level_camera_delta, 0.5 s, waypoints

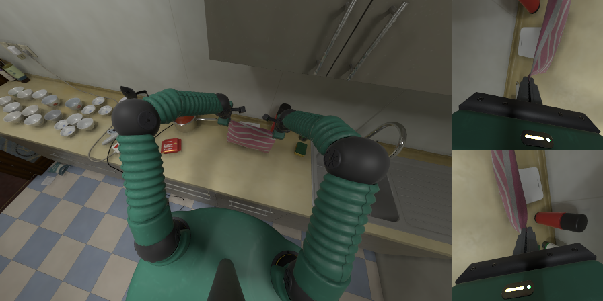R 265 651 510, 11 89 45, 22 -46 86, 2. L 12 619 574, 13 86 50, -22 51 -83, 2. Base. Camera 913, 0 86 52, 100 0 0

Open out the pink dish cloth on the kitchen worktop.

R488528450491499502499 L486530444499500500499 B500501500
